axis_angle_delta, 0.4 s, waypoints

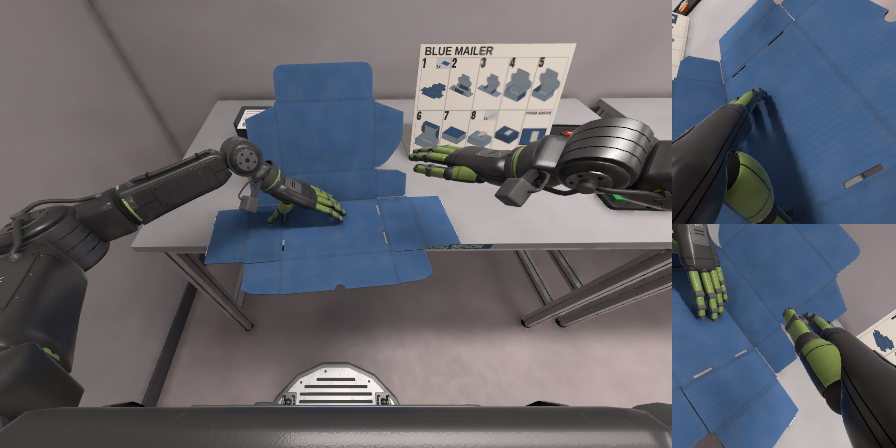R 431 -212 963, 15 9 -98, 84 51 17, 29, tips 55 104 74, 27 144 97, 4 153 102, -18 145 97, -39 121 88. L 479 85 818, 0 7 -100, -10 99 7, 96, tips 8 30 113, 27 -143 96, 3 -154 100, -18 -145 98, -39 -125 84. Base. Head 0 52. Camera 96 -1 1307, 61 0 -79, 0 -100 0

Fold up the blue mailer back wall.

right position: 0.1 0.0 0.0; gripper: 3.0; index: 0.0 0.0 0.0; middle: 0.0 0.0 0.0; ring: 0.0 0.0 0.0; little: -0.1 0.2 -0.2
left position: -0.1 -0.2 -0.4; rotation: -0.10 0.09 -0.99 3.5; thumb: -1.9 -0.5 -0.1; index: 0.0 0.0 0.0; middle: 0.6 0.5 0.7; ring: 0.0 0.0 0.0; little: 0.0 0.0 0.0
base: 0.0 0.0 0.0
